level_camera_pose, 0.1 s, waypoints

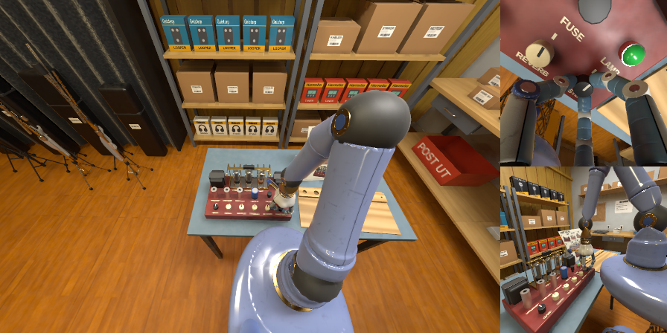R 141 717 319, 0 100 0, 98 -1 20, 19, tips 0 -18 146, 15 7 146, -14 9 146. Base. Head 0 52. Camera 794, 0 79 61, 100 0 0
R535679330500600500598499520019t500500500i500500500m500500500 B500500500 E500500

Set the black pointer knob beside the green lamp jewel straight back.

R535679330500600500598500520020t500499500i501500500m499501500 B500501500 E498500
